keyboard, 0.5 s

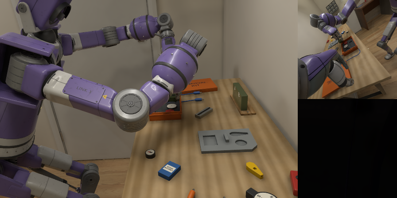R 46 370 845, 0 100 0, -54 0 84, 24, tips 15 19 124, 15 72 125, 6 45 63, -10 42 56. L 51 360 1141, 0 100 0, -5 0 100, 22, tips 16 -21 125, 15 -72 126, 7 -43 74, -10 -40 66. Base. Camera 451, -5 41 91, 99 11 0

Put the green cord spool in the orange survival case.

R> a7 f12 w67 q11 x15
